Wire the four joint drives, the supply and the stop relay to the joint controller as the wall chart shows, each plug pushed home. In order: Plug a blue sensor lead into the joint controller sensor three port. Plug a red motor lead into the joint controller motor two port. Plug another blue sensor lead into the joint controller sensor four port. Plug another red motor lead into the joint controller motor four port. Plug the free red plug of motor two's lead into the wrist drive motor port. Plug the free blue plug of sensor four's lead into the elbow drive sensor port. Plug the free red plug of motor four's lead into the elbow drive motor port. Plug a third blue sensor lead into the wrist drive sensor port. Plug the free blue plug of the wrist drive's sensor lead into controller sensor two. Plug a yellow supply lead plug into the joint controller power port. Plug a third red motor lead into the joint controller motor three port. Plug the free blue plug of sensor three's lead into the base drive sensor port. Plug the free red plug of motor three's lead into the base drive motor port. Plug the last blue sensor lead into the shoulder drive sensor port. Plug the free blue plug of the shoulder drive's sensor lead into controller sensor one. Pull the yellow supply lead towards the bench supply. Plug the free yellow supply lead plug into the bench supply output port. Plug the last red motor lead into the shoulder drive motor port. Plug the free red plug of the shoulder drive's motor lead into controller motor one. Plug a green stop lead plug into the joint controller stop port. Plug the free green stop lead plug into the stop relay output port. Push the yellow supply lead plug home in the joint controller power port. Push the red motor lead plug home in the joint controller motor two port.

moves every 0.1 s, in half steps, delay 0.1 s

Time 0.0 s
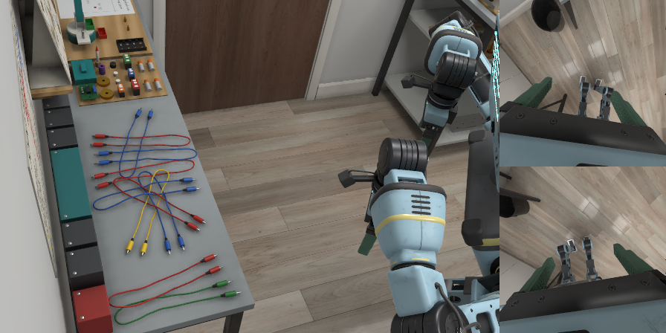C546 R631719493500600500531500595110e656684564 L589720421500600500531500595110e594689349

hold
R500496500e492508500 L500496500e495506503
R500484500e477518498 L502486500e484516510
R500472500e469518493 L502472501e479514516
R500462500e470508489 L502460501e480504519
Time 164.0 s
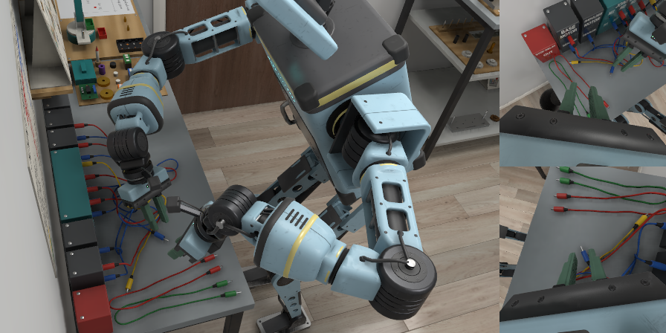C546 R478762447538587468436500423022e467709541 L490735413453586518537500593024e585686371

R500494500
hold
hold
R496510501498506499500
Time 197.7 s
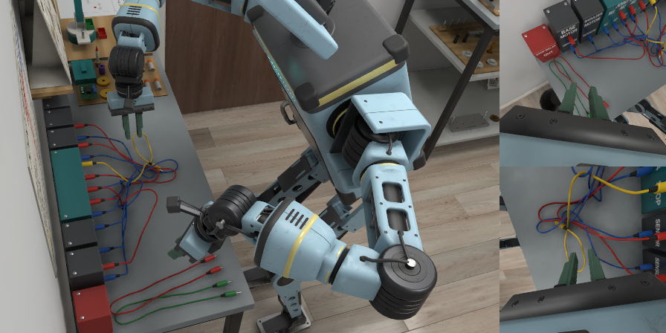C546 R451760515508598482408500461020e462684598 L490735413453586518537501593024e585686371

hold
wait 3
R503512499
R504526495
R505534493
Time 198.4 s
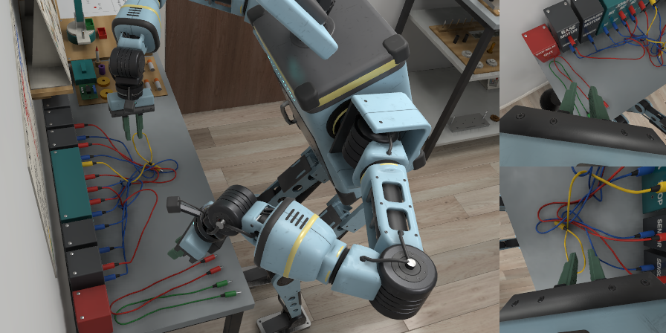C546 R452763514508598481408500462020e462686597 L490735413453586518537501593024e585686371

R505536493
R505530493497500501500
R504520495
R503510499500500500500
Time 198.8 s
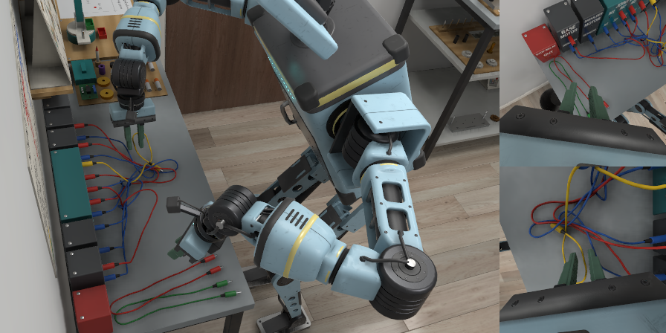C546 R453769513507598481408499462020e461689596 L490735413453586518537501593024e585686371

hold
hold
R498500499500500500480
hold
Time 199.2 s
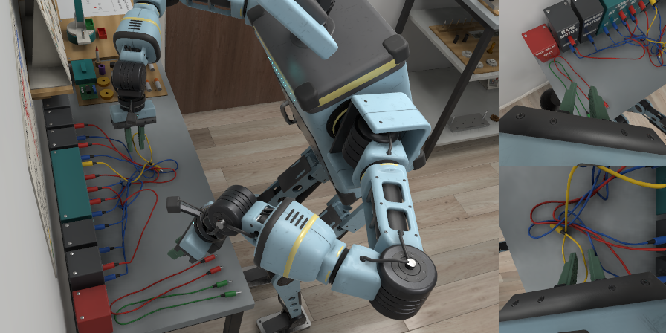C546 R453769513508598481408500461013e461689595 L490735413453586518537501593024e585686371

hold
hold
hold
hold
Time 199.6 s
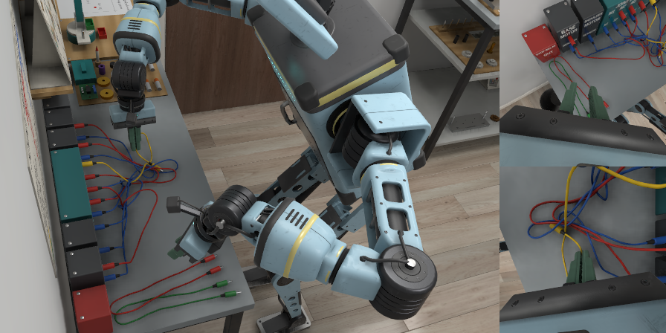C546 R453769513508598481408500461002e461689595 L490735413453586518537501593024e585686371

R496500511500506500500
R492502523500514500500e506494519
R486504533500518500500e510494531
R481504542500522500500e513498539
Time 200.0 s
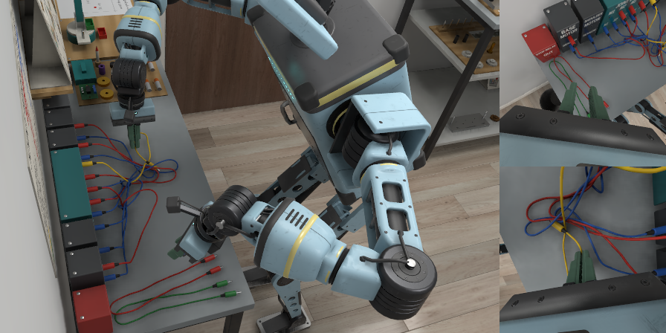C546 R451770517506598480405499470002e463689599 L490735413453586518537500593024e585686371

R479506546500526500500e514500537
R481508546500530500500e515500535
R487508546500536500500
R496508547501540498500
